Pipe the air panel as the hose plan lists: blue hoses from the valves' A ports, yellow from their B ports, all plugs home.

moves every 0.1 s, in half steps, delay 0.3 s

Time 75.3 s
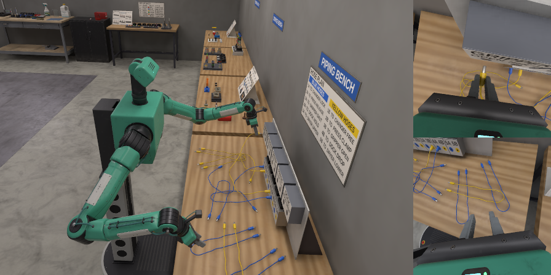C530 R502740462556579526542500409033e384727463 L590737685533594500498500400013e493723718

L502498502
L506498502
L508498500
L510498500
L510498500
L508498502
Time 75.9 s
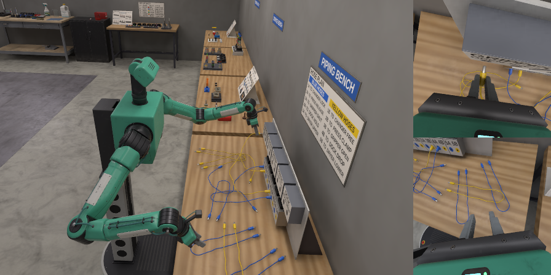C530 R502740462556579526542500409033e384727463 L592737685533594499498500400013e494722717

L508498502
L510498502
L510498500
L510496502
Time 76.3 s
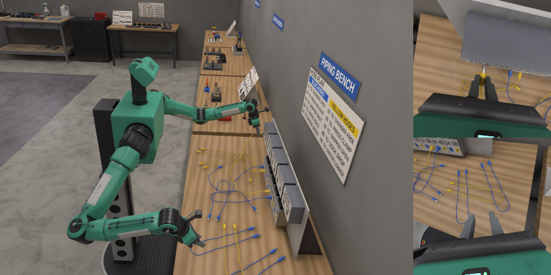C530 R502740462556579526542500409033e384727463 L594737685533594499498500400013e496721716

L510496502
L512496502
L512496502
L512496502
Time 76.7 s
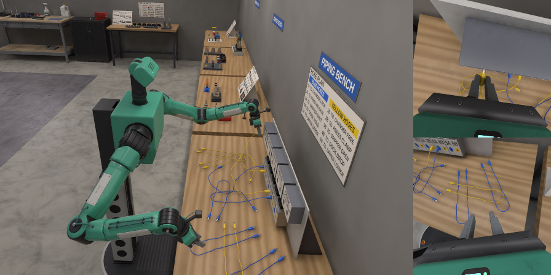C530 R502740462556579526542500409033e384727463 L597737685532595499498500400013e497721715

L516496502
L518496502
L518496502
L500498502500500498500
